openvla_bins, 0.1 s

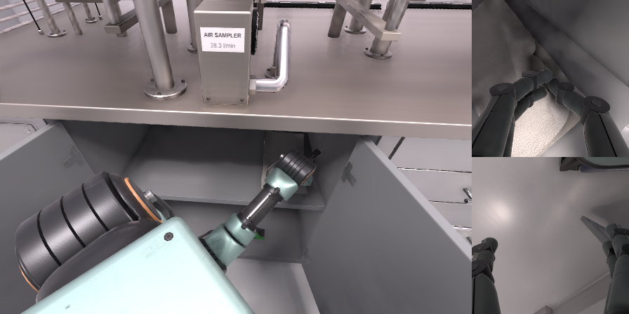R 365 542 406, 0 72 70, -64 -53 55, 126, tips 0 -75 146, 12 74 147, -12 74 147. L 215 60 765, 31 15 94, 64 70 -32, 0, tips 0 5 146, 12 -6 147, -12 -10 147. Head 50 44. Camera 1021, 0 -72 -70

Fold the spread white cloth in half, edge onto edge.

128 128 128 128 128 128 255 128 128 128 128 128 128 128 128 128 126 132 126 128 133 133 0 128 128 128 128 128 128 128 128 128 128 128
